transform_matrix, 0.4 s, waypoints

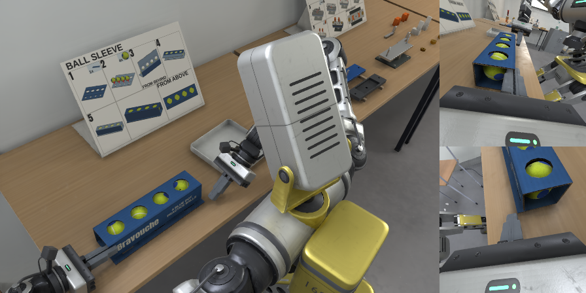R 300 -56 27, 13 73 -67, 99 -17 0, 0. L 366 248 50, -12 -98 -13, -99 12 0, 2. Base. Camera -110 495 899, 42 -57 -70, -77 -64 6
right matrix: 0.112 0.985 0.128 0.300 0.657 -0.170 0.734 -0.056 0.745 0.002 -0.667 0.027; gripper: 0.000
left matrix: -0.018 -0.992 -0.123 0.366 -0.128 0.125 -0.984 0.248 0.992 -0.002 -0.129 0.050; gripper: 0.002
base: 0.000 0.000 0.000

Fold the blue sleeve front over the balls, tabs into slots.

right matrix: 0.112 0.985 0.128 0.300 0.658 -0.170 0.734 -0.056 0.745 0.002 -0.667 0.027; gripper: 0.004
left matrix: -0.015 -0.992 -0.124 0.366 -0.125 0.125 -0.984 0.248 0.992 0.001 -0.126 0.048; gripper: 0.000
